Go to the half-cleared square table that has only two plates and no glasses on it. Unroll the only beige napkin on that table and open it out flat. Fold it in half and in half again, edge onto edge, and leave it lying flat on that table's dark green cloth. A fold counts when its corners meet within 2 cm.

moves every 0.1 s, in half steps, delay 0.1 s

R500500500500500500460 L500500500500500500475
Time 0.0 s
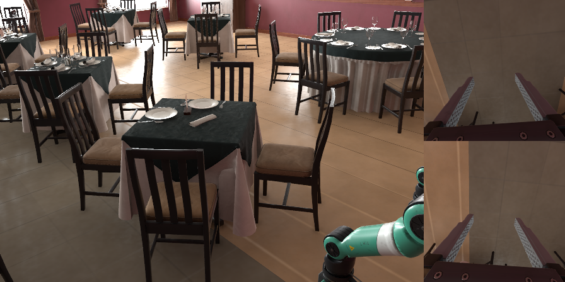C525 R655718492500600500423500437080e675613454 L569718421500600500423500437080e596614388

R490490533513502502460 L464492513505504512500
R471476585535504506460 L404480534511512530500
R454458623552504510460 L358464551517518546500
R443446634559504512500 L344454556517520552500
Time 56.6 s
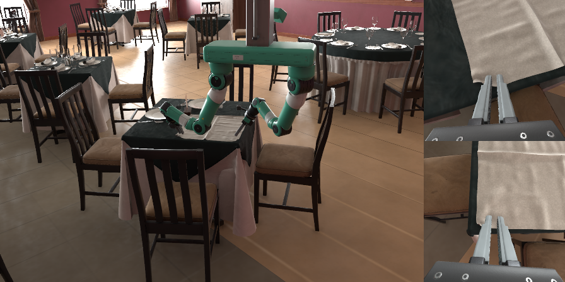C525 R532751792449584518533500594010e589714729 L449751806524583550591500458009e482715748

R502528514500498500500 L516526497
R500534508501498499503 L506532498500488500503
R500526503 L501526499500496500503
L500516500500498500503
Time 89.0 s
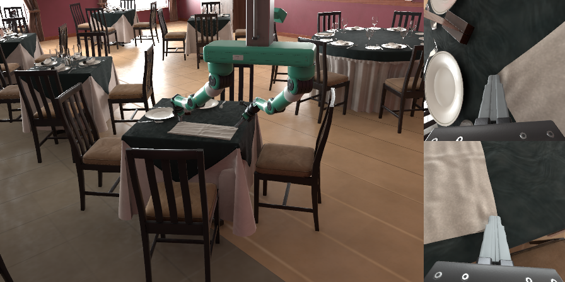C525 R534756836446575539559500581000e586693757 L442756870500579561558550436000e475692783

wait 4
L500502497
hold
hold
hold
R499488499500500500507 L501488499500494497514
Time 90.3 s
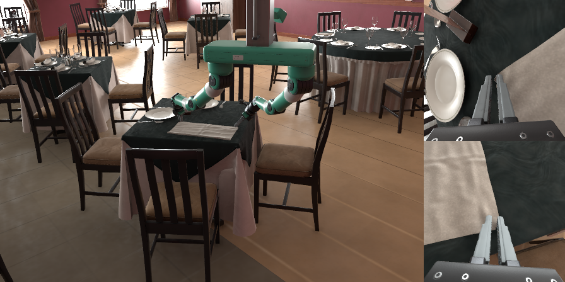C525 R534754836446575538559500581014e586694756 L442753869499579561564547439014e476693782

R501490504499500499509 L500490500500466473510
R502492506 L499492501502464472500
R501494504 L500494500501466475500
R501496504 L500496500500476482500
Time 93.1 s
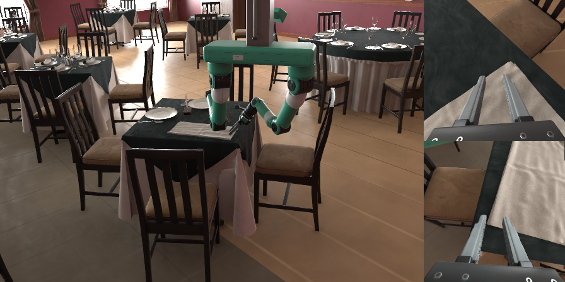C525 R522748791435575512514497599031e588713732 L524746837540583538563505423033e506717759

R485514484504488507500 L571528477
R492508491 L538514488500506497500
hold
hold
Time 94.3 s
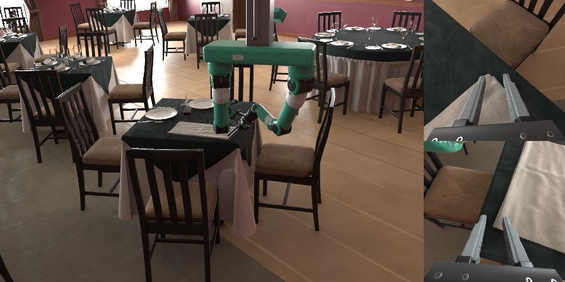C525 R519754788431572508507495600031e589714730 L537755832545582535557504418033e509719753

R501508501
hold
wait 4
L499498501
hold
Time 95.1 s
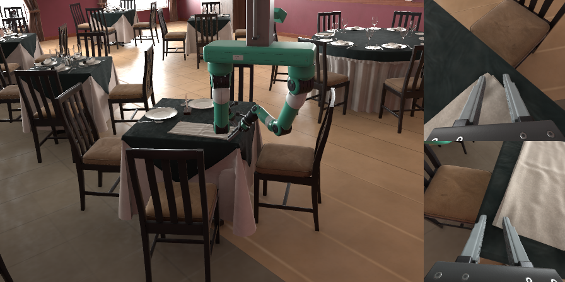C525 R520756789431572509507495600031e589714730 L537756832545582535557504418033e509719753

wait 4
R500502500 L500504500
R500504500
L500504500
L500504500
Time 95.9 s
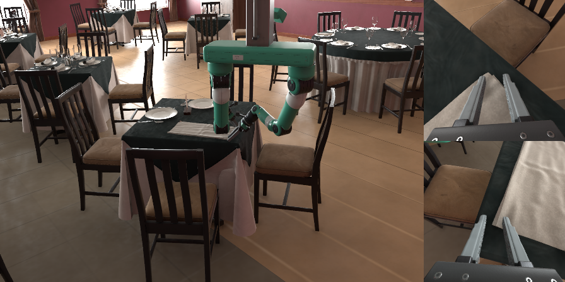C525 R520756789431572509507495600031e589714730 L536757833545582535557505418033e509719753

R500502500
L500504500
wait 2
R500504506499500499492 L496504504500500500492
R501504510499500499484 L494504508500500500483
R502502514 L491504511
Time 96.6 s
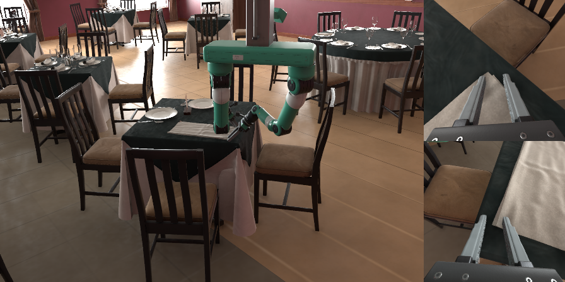C525 R520756789431572508507495600029e589714730 L536757833545582535557504418034e509719753

R502504511500500500492 L491504511500500500490
R502504509 L493504507499500501492
R502504509500500500495 L493504507499500501494
R502504509 L494504508
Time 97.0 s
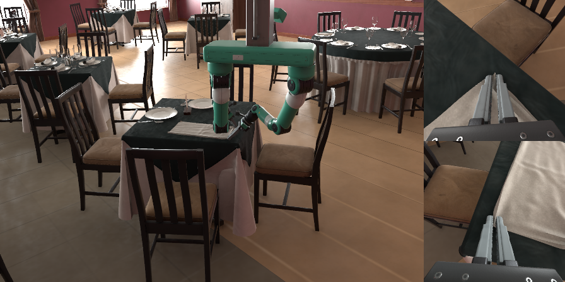C525 R520756791431572509507495600005e589713732 L535757835545582535557505418007e509719754

L495504507500500500495
hold
hold
R500504500
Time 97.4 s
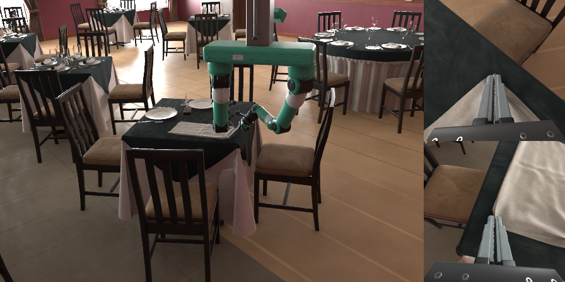C525 R520756792431572509507495600001e589713733 L534757836545582535556504417002e509718756

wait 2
R501490499499498487500 L500490500494494502500
R503476497500498476500 L503474500489490502500
R507456496505496469500 L510456499486488499500
R513444494510492469500 L517444498488488495500
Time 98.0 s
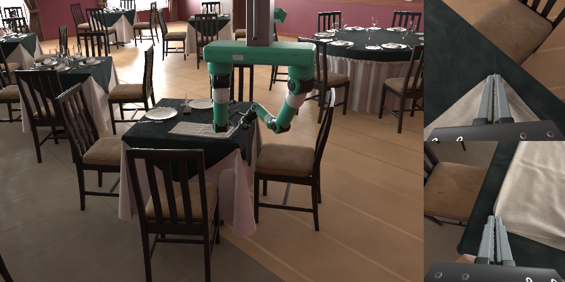C525 R520755792435575508507495600001e588712734 L534755835544583534558503419002e509718757

R519444491517488474500 L522442494490490495500
R522448489521484481500 L526448493493492495500
R516466491516486488500 L519464494495496497500
hold
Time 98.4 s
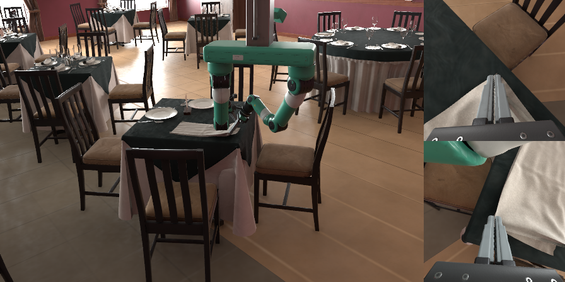C525 R523746791447584512500486599001e585711734 L537746835543584532563497423002e510717760

hold
R500498500 L501498501
hold
hold
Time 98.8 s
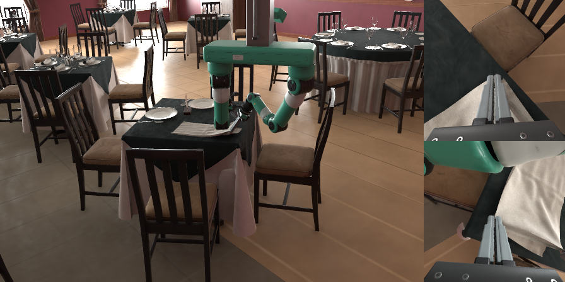C525 R524744791448585513496482598001e585711734 L538744834544584531564495423002e510716762

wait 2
R503518497501506513500 L503522497504502499500
R507532496501510523500 L507542496509502498500
R509542492501516531500 L509556492510504496500
R510540491501518531500 L509556492511502498514
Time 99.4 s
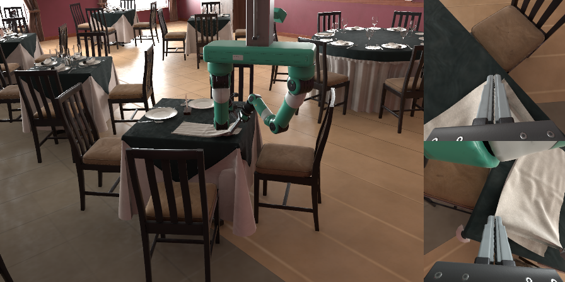C525 R524746791444582515499481598001e587713732 L539747834545584532563496422002e510717760

R506530495500518527500 L506544492510502499507
R504522496499514520500 L508530491508500500523
R503512500499510511500 L511514485
L511500482501498499522
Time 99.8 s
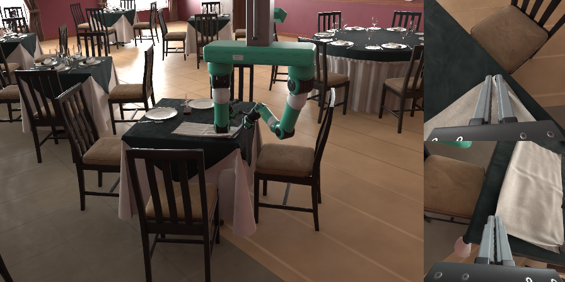C525 R526751790434572521511482598001e593717724 L540754833546581536562499421008e510719753

R500502500 L505486479504488496500
L499476477506478492500
L496478471509468492500
L495484470510466494500
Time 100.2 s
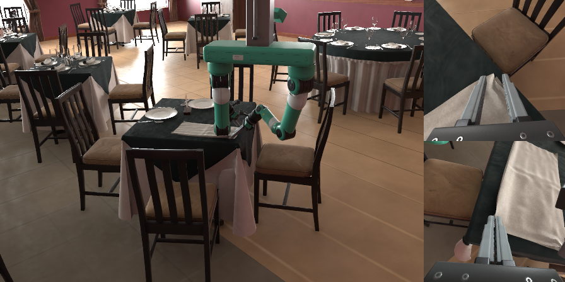C525 R526752790433571522513483598001e593718723 L541753830545580540566500425030e510721748

L497492479509474498500
L498496489
hold
hold
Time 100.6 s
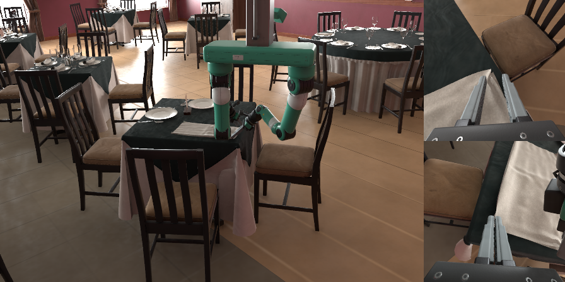C525 R526752789433571522513483598001e593718723 L541751826540577551577502436030e510722738

hold
hold
hold
L499510499
L497518500500500500505
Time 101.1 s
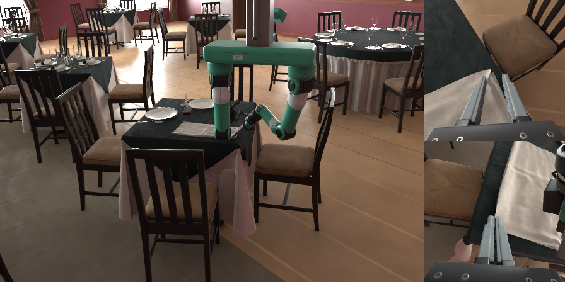C525 R526752789433571522513483598001e593718723 L541751826540576551577502437030e510722737

L496526498
L496526498500500500497
L497520497
L499510499
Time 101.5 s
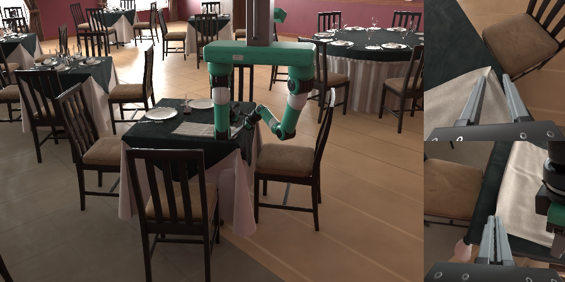C525 R526752789433571522513483598001e593718723 L540755825540576551577502437032e510722736

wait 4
L500502500
L500504500
hold
L500504500
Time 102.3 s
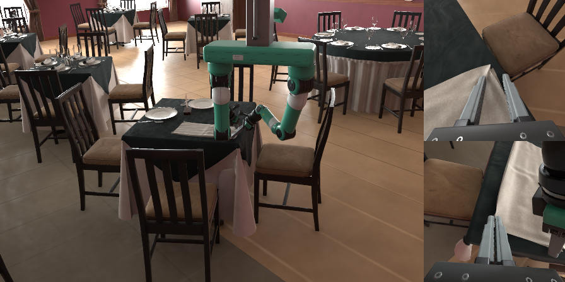C525 R526752789433571522513483598001e593718723 L540756825540576551577502437032e510722736

L500504500
L500504500
L500504500
hold
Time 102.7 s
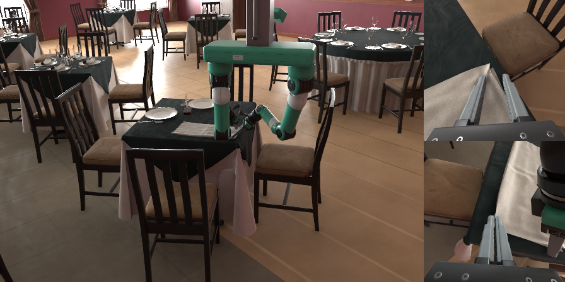C525 R526752789433571522513483598001e593718723 L540757825540576551577502437032e510722736

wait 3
L500504500500500500494
L497504503
L494504505500500500487
L494504505
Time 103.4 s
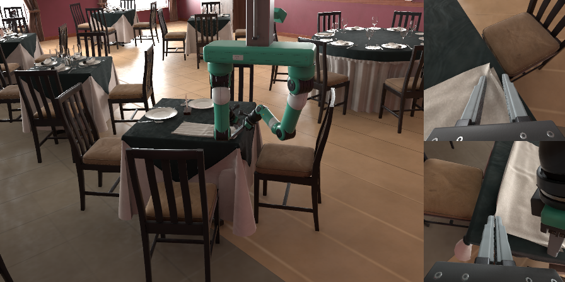C525 R526752789433571522513483598001e593718723 L540757826540576551577503437026e510722735

L493504504499500499493
L491504505
L493506504497500500496
L491506505499500501500
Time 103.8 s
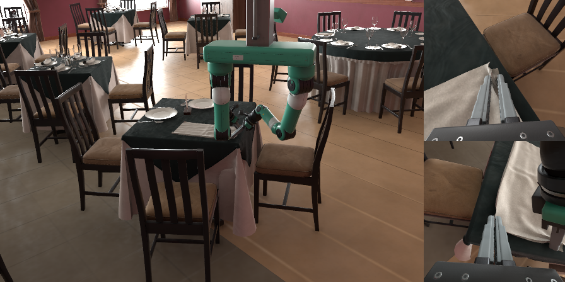C525 R526752789433571522513483598001e593718723 L539757827540576551577502437011e510722736

L493506504499500501495
L493506504
L494506502
hold
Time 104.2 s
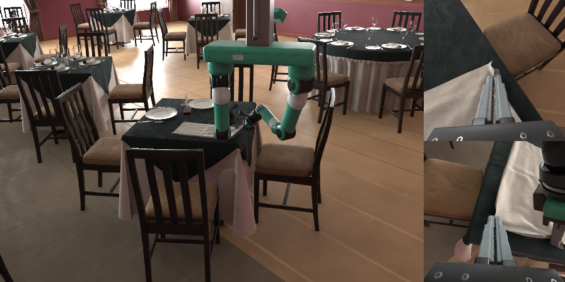C525 R526752790433571522514482598001e593718723 L538756828540576551577502436003e510722737

hold
hold
R501492499501498501500 L499492501499502501500
R501484499504496502500 L500476500
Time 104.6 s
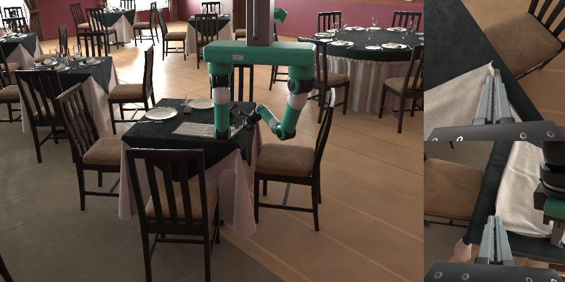C525 R526752790433571522514482598001e593718723 L537756828540576551577502436003e510722737

R504472499506492500500 L503460500500504497500
R508466500508492500500 L506448500500506494500
R511456501508490500500 L508442500499510490500
R513454499508492500500 L510444499498514489500
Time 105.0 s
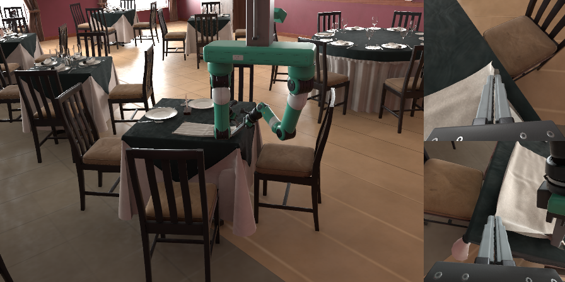C525 R527748789432570522510479597001e594718723 L538750828543576550576501435002e510722739

R510464499506494500500 L507458499
hold
hold
L500498500501500499500
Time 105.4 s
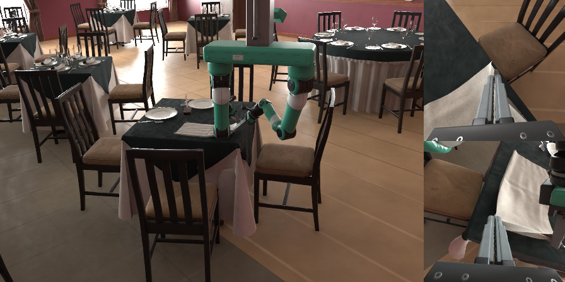C525 R528742789431569522507476597001e594718723 L539744827548574547572497431002e509721743

hold
hold
hold
R523478493506496500500 L523478496500506497500
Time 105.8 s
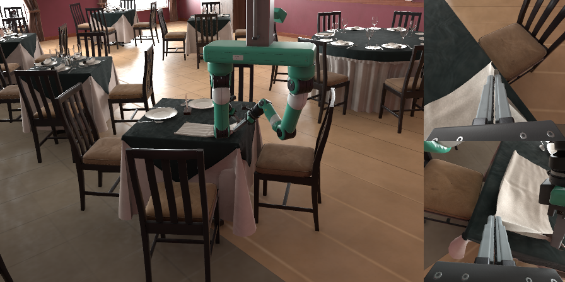C525 R528742789431569522507476597001e594718723 L539744827549574547572497431002e509721743

R546456489511492501500 L545456490499510493500
R566438484516490500500 L563440484499514490500
R572436482517488501500 L569436481499514487500
R575438482515490502500 L572438482499514487500
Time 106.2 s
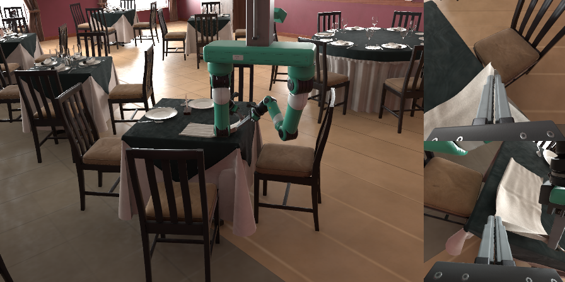C525 R536735788430567524503470595001e596718722 L546737826553572544568494427002e510721745

R576444480515492502500 L572442482499512487500
R579446481514492504500 L576446480499512487500
R579448481514492504500 L573450480498510486500
R566440484517490504500 L560442484498506483500
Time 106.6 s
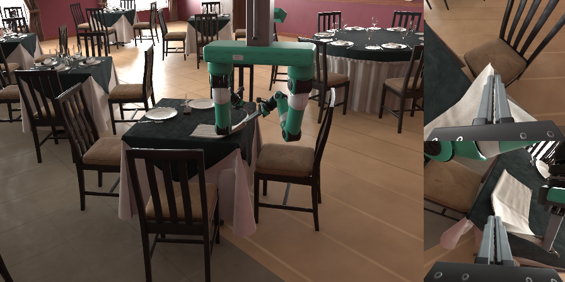C525 R549726784428564526500461592001e601719720 L558727822561568540563490423002e512720750

R546432489524488503500 L540436488497500481500
R513426497530484500500 L510432496496494480500
R481430503536480498500 L483438505493488480500
R453444510534476494500 L457454512490486480500
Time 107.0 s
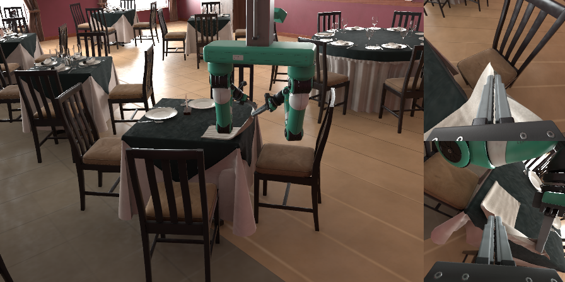C525 R555715783425559530494449586001e604719721 L564717821568562540562482423002e513719753

R432462517533476492500 L440472516488482481500
R421476519527478492500 L430486517488482484500
R417486521523482493500 L425494518488480487500
R415492519517486495500 L422498518489480491500
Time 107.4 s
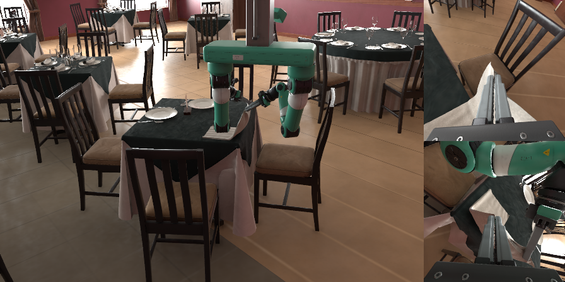C525 R545708785424558530480435574001e600717727 L554712823570557542566470431002e510719756

R418496519513488497500 L427498520491480492500
R441498515 L447500512
L471500507
R491500502
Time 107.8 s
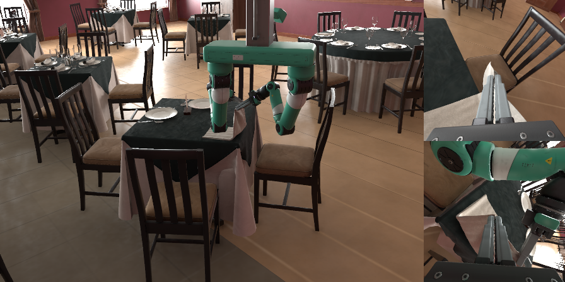C525 R532707788423557529474431568001e594715731 L543711826568556546571464439002e506718756

hold
hold
hold
hold
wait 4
